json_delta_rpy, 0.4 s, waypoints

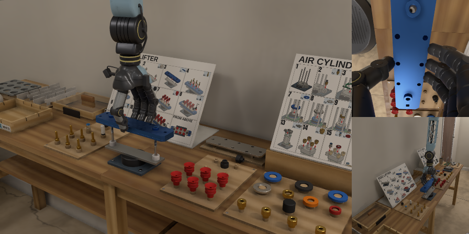R 611 -1 927, 0 0 -100, 100 -5 0, 55, tips 0 -41 176, 30 37 178, 0 37 178, -30 37 178. Base. Camera -279 -722 1381, 79 50 -36, 53 -85 -1

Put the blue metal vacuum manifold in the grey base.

{"arm": {"position": {"x": -3.5, "y": -0.9, "z": -2.1}, "rotation": {"roll": 0.0, "pitch": 0.1, "yaw": 0.0}, "grip": 0.26, "thumb": {"thumb_x": 0.0, "thumb_y": 17.9, "thumb_z": -4.0}, "index": {"index_x": 0.0, "index_y": -9.9, "index_z": -2.0}, "middle": {"middle_x": 0.0, "middle_y": -10.6, "middle_z": -1.9}, "ring": {"ring_x": 0.0, "ring_y": -9.6, "ring_z": -1.9}}}
